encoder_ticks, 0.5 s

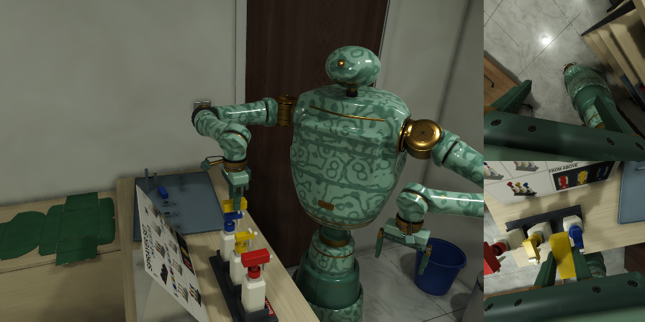R joints 94 39 -84 102 132 -118 139, 459 -173 1115, -1 0 -100, -58 -82 1, 27. L joints 45 74 -60 143 102 -108 101, 270 282 991, 0 0 -100, 0 -100 0, 110. Torso joints 411. Base. Camera 1215 376 1694, -74 -52 -42, -58 82 1
3117,2492,1090,3212,3544,701,3626,27,2555,2888,1360,3678,3213,817,3195,110,411,0,0,2048

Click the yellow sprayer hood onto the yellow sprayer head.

3091,2334,1105,3027,3495,706,3590,0,2555,2888,1361,3679,3214,818,3196,110,410,0,0,2048
